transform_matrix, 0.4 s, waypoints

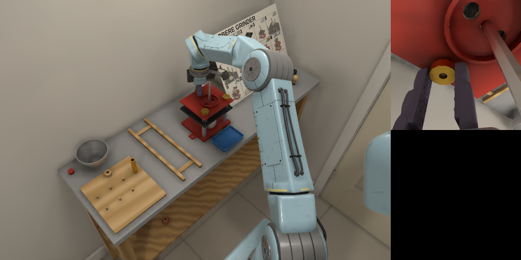R 641 -278 952, 0 0 -100, -79 62 0, 27. Base. Camera 19 331 1705, 49 -46 -74, -69 -73 0
matrix: -0.616 -0.788 0.000 0.641 -0.788 0.616 0.002 -0.278 -0.002 0.002 -1.000 0.952; gripper: 0.027
base: 0.000 0.000 0.000

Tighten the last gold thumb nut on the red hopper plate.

matrix: -0.998 -0.064 0.002 0.651 -0.064 0.998 0.002 -0.273 -0.002 0.002 -1.000 0.952; gripper: 0.000
